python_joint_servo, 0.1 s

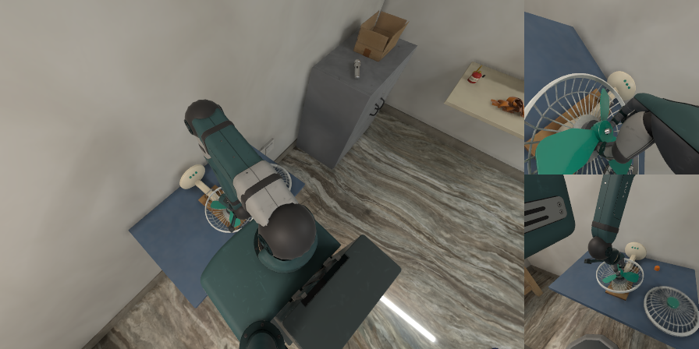R joints 7 80 128 -68 -21, 382 -35 132, 5 -23 -97, 98 18 1, 16, tips 15 25 124, 15 68 125, 6 44 62. Torso joints 962. Base. Camera -10 128 1097, 38 -34 -86, -66 -75 0
arm.servo_j([0.114, 1.400, 2.241, -1.191, -0.374])
arm.gripper.move(0.016)
arm.move_thumb(0.015, 0.025, 0.124)
arm.move_index(0.015, 0.068, 0.125)
arm.move_middle(0.006, 0.044, 0.062)
torso.move(0.962)
base.move(0.000, 0.000, 0.000)

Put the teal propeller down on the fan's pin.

arm.servo_j([0.114, 1.402, 2.238, -1.190, -0.374])
arm.gripper.move(0.003)
arm.move_index(0.015, 0.067, 0.125)
arm.move_middle(0.006, 0.045, 0.062)
